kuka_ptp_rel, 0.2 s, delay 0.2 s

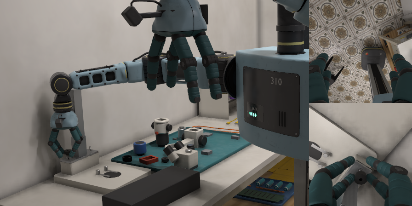R joints 87 81 -92 68 91 -85 15, 434 -599 101, 0 0 -100, 88 -47 0, 19, tips 19 -18 131, 19 18 131, -19 18 131, -19 -18 131. L joints 133 34 -103 65 -62 115 -57, 494 237 430, 0 0 -100, 0 -100 0, 112, tips 19 66 131, 19 -66 131, -19 -66 131, -19 66 131. Torso joints 622. Base. Camera 887 901 567, -45 -87 -20, -88 47 -5

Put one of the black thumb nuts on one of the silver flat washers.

R: GRIP(18.7)
R: SET_ring({ring_x 0.0, ring_y 1.1, ring_z 0.0})
